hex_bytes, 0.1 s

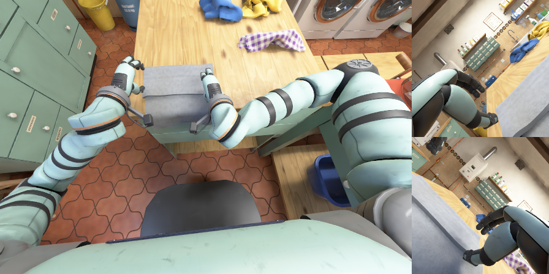R 9 361 302, -12 80 59, -15 -61 78, 41, tips 12 13 104, 17 66 105, 3 67 105. L -182 325 302, 3 76 65, -3 65 -76, 42, tips 13 -12 104, 18 -66 105, 3 -67 105. Base. Head -6 54. Camera 1219, 3 94 34, 100 -3 0

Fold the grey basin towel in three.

7E88347B57E380E7E96D380080080080080C8008008008008048017F28008008006E78008008008008008008007F0800800800800800800
